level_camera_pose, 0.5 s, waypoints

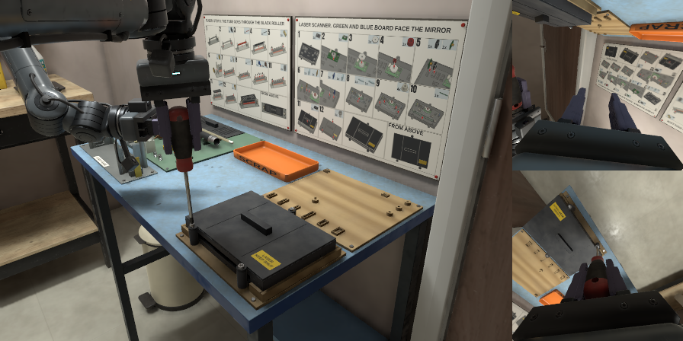R -119 197 546, 0 100 1, -96 0 -26, 31. L -141 223 733, 99 0 -11, 11 0 99, 44. Base. Camera 385, -1 41 91, 100 3 0
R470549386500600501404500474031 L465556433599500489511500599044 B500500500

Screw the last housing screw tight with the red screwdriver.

R469550387499600500435499576000 L465556433599501489511500599044
